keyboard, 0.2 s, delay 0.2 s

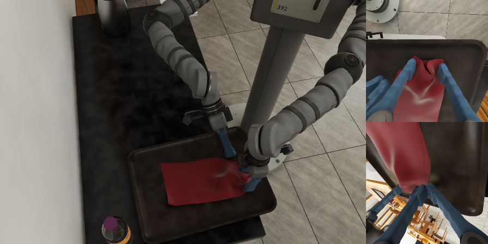R 155 923 460, 36 80 -48, -4 53 85, 0. L 205 940 377, -1 100 0, 9 0 -100, 50. Camera 1865, 0 85 53, 100 0 0

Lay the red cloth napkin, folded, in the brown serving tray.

R> d1
